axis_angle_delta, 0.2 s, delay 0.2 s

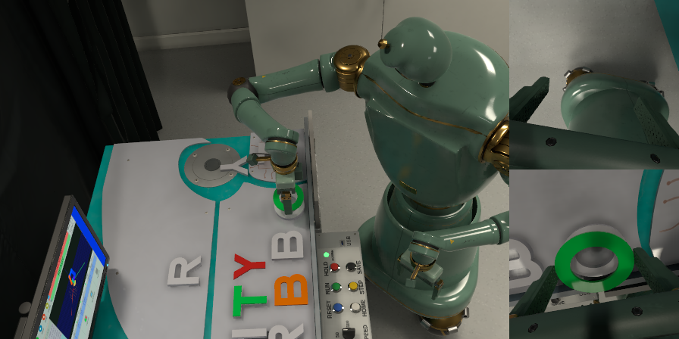R 461 -185 860, 0 0 -100, -70 -71 0, 97. L 282 146 537, 0 0 -100, 0 -100 0, 110. Camera 1076 526 2056, -39 -53 -75, -71 69 -12

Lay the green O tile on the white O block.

right position: 0.0 0.0 -1.1; rotation: 0.80 0.57 0.22 0.2; gripper: 8.7
left position: 0.0 0.0 0.0
